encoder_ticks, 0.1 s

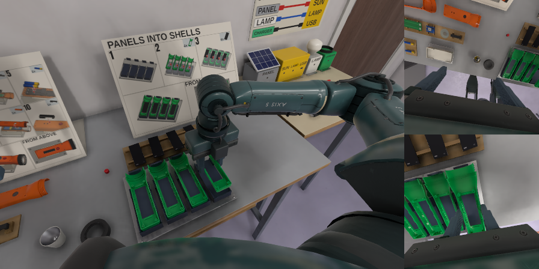R joints 67 52 -75 126 -103 95 -109, 357 -185 63, 0 0 -100, -1 -100 0, 41. L joints 118 56 -96 119 -68 97 -116, 367 217 244, 0 0 -100, 0 -100 0, 110. Torso joints 366. Base. Head -26 46. Camera 102 -36 476, 63 -31 -72, -44 -90 0
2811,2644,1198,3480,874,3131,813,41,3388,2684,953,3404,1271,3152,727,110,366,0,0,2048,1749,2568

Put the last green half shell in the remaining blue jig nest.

2801,2640,1191,3476,859,3121,813,32,3387,2684,953,3404,1271,3152,726,110,366,0,0,2048,1748,2568
